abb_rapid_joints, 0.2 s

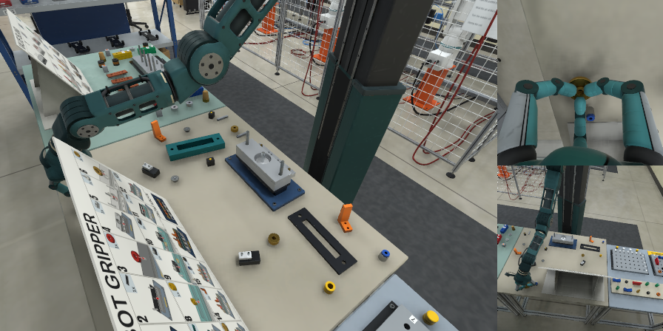R joints -20 37 44 -22 -45 -145, 611 162 15, 1 0 -100, -100 8 0, 14, tips 0 -15 135, 14 8 135, -13 8 135. Torso joints 737. Base. Camera 297 659 551, -13 -72 -68, -99 14 4
MoveAbsJ [-19.9,37.4,43.6,-21.9,-45.4,-145.0], vmax, fine, tool0;
g_MoveTo 14.3;
Set_thumb [0.0,-15.3,135.1];
Set_index [13.5,7.8,135.2];
Set_middle [-13.3,7.7,135.2];
Set_torso [737.4];
Set_base [0.0,0.0,0.0];

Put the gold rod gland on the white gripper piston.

MoveAbsJ [-19.9,36.3,49.1,-20.4,-49.6,-147.3], vmax, fine, tool0;
g_MoveTo 0.0;
Set_thumb [0.0,-10.9,132.0];
Set_index [5.5,2.8,129.2];
Set_middle [-5.4,3.7,129.6];
Set_base [0.1,0.0,0.0];
